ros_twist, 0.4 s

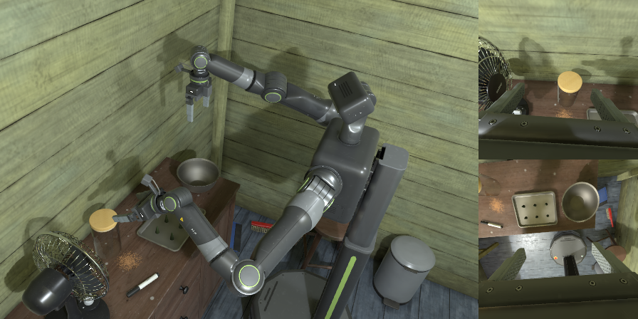R 594 93 508, 0 0 -100, 0 -100 0, 110. L 615 503 361, 85 3 -53, 0 -100 -5, 110. Camera 17 1193 1287, 26 -73 -62, -91 -41 9

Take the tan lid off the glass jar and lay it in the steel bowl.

right_twist: {linear: {x: 0.006, y: 0.001, z: -0.001}, angular: {x: 0.00, y: 0.01, z: 0.00}}
right_gripper: {position: 0.110}
left_twist: {linear: {x: 0.133, y: -0.033, z: -0.142}, angular: {x: -0.07, y: 0.60, z: 0.01}}
left_gripper: {position: 0.110}
